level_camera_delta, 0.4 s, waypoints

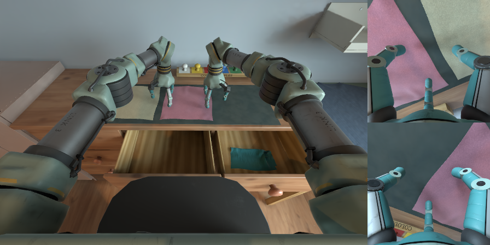R 147 485 554, 8 100 0, -100 8 4, 99, tips 0 -58 147, 50 29 147, -50 29 147. L -100 484 564, -9 100 0, -100 -9 4, 100, tips 0 58 146, 50 -29 147, -50 -29 147. Base. Head 0 50. Camera 1389, 0 77 63, 100 0 0

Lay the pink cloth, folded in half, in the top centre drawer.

R500511500500500500501t500501500i500500500m500500500 L499510499500500500501t500500500i500500500m500500500 B500500500
